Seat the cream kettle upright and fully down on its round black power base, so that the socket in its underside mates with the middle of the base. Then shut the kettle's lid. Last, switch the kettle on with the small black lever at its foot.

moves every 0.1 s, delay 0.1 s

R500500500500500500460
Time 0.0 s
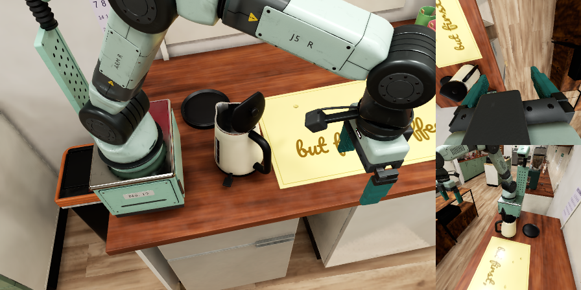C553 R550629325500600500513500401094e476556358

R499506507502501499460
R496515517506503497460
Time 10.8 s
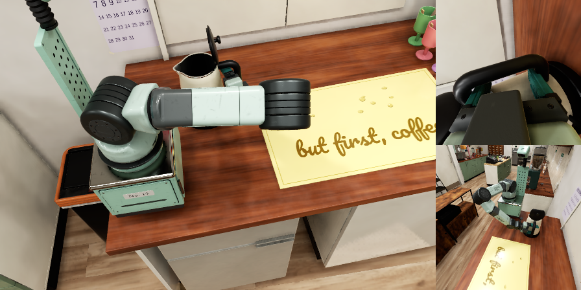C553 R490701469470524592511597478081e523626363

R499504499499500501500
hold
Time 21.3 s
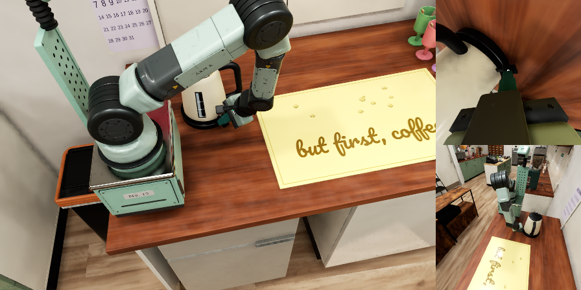C553 R485721436445579528538553424000e514596396

R510463491500500500540e482465493
R515460487500500500540e479464490
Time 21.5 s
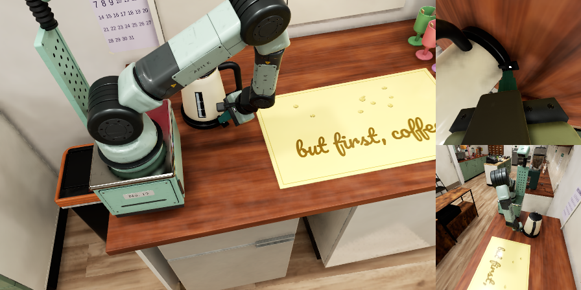C553 R486716436445579528538553424004e512592395

R519461484500500500540e480467487
R521466482500500500540e484474486
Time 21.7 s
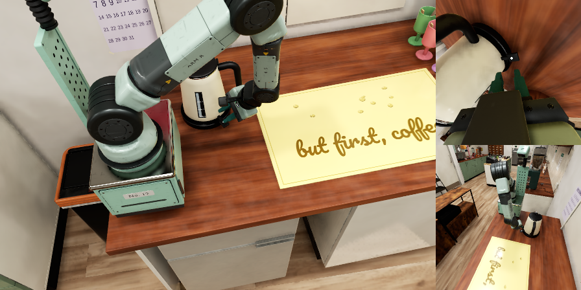C553 R489707433446579528538553424033e507584393

R520471482500500501527
R518476484
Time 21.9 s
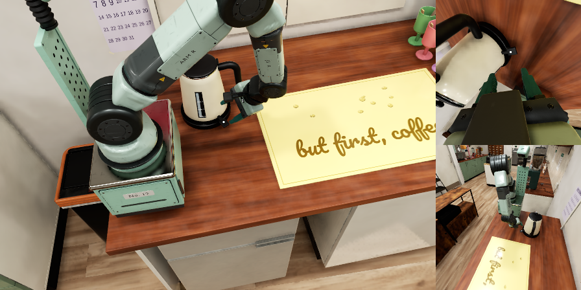C553 R493700429446579528538553424062e503578390

R516480486
R513484488
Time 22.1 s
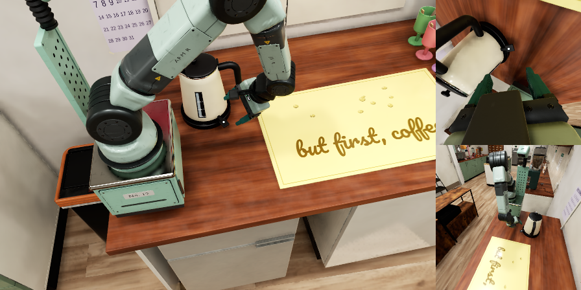C553 R497695426445579529537553424075e501575388

R507491493
hold
